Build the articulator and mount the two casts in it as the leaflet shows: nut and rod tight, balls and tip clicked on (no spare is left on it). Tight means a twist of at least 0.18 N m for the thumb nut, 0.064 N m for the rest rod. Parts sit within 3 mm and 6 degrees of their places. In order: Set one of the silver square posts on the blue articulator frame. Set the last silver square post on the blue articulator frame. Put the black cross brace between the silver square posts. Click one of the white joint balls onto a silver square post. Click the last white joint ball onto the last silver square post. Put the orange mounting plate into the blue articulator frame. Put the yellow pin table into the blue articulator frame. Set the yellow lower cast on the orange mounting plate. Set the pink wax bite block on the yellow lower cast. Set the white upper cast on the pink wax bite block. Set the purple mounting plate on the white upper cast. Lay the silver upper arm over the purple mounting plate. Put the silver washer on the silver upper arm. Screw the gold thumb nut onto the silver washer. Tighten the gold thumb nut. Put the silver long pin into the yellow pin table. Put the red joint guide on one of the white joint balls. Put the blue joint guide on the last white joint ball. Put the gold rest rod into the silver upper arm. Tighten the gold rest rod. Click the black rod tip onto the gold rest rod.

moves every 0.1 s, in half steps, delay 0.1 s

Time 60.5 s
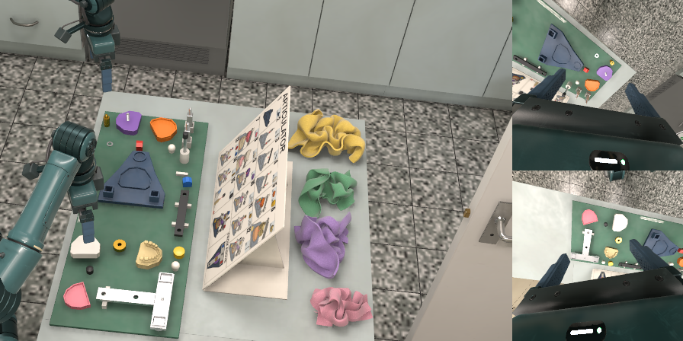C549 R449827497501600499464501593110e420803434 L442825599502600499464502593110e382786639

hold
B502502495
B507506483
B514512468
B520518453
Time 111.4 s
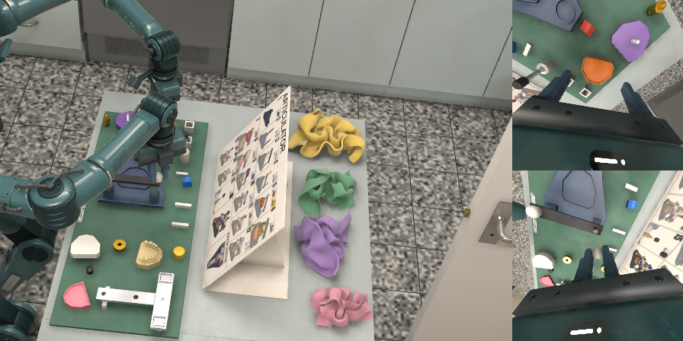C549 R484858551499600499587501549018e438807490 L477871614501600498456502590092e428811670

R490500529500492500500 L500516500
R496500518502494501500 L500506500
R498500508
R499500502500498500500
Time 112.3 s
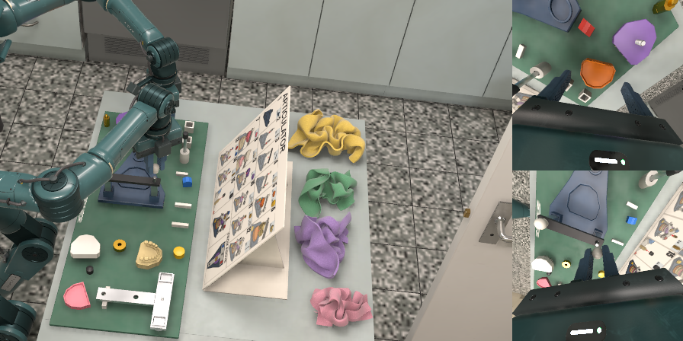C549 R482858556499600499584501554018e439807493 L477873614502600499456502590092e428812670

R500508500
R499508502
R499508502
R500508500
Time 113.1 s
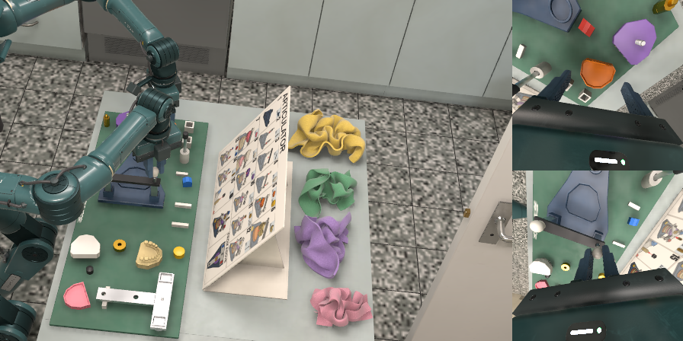C549 R482861556499600499584501554018e439809493 L477873614502600499456502590092e428812670

R500508500
R500508500
R500508500
R500508500
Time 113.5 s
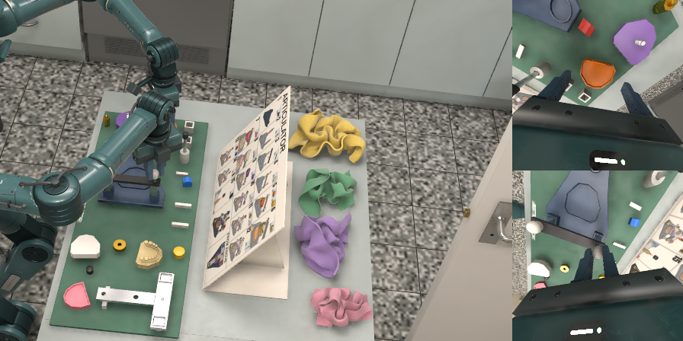C549 R482863556499600499584501554018e439810493 L477873614502600499456502590092e428812670

R500508500
R500510500
R500510500
R500508500
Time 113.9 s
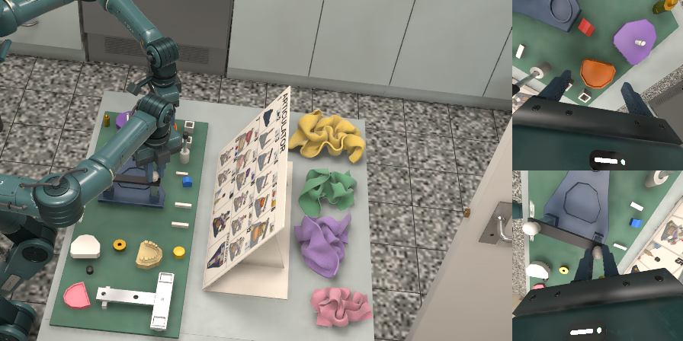C549 R482865556499600499584501554018e439811492 L477873614502600499456502590092e428812670

R500508500
R500508500
R501508498
R500510500
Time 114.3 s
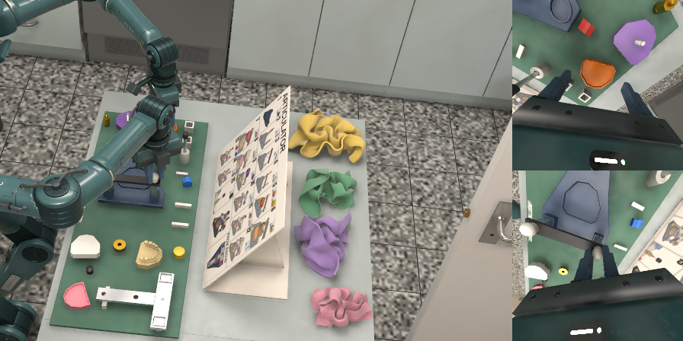C549 R482866556499600499584501554018e439811492 L476873614502600499456502590092e428812670

R500510500
R500512500
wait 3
R500508500
R500506500
R499502502
R499500502
R499498502
hold
R500496500
hold
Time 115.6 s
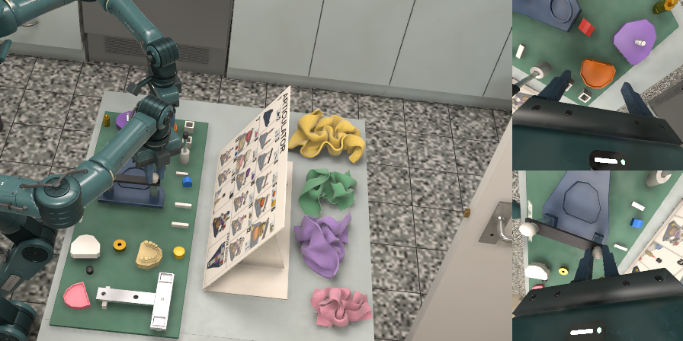C549 R482866556499600499584501554018e439811492 L477873614502600499456502590092e428812670

hold
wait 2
R500502500
hold
R500504500
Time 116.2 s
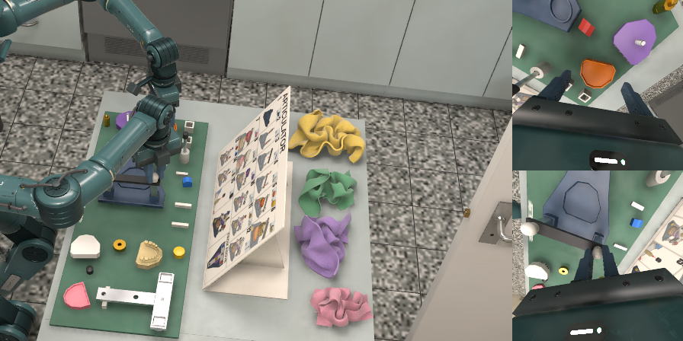C549 R482866556499600499584501554018e439811492 L477873614502600499456502590092e428812670

hold
hold
hold
R500502500500500500516
hold
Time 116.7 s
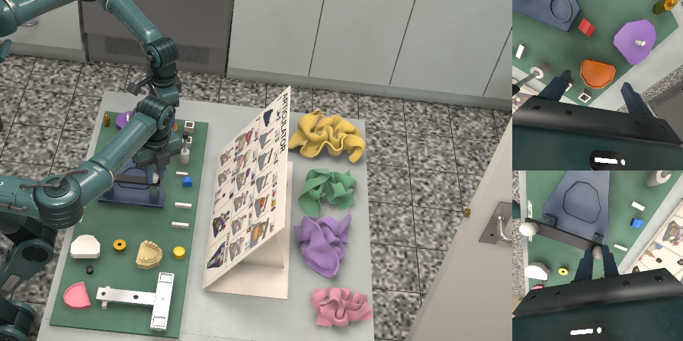C549 R482866556499600499584501554018e439811492 L477873614502600499456502590092e428812670

hold
hold
hold
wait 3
R500478500
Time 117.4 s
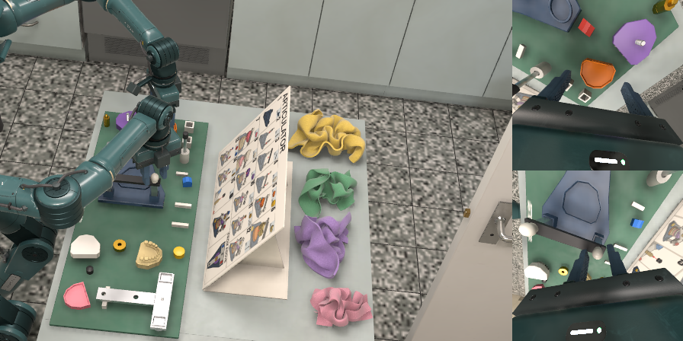C549 R482866556499600499584501554034e439811492 L477873614502600499456502590092e428812670

R502458496500502500506
R509460478500512500500
R521474453500522500500
R531488433500530500500
